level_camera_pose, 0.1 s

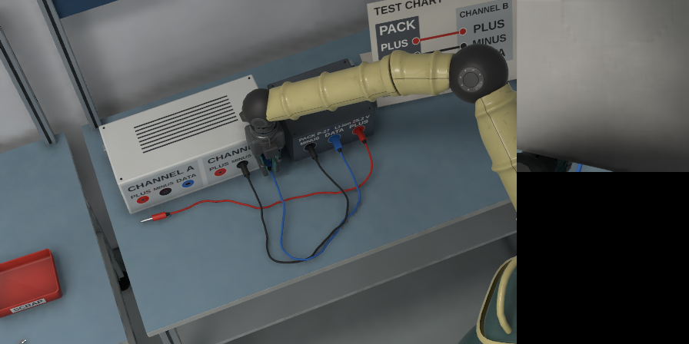R -104 1785 1105, 0 100 0, 94 0 34, 16. Camera 1850, -6 85 52, 100 7 0
R474946526500600500594500534016

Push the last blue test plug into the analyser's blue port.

R474946526500600500594500535030
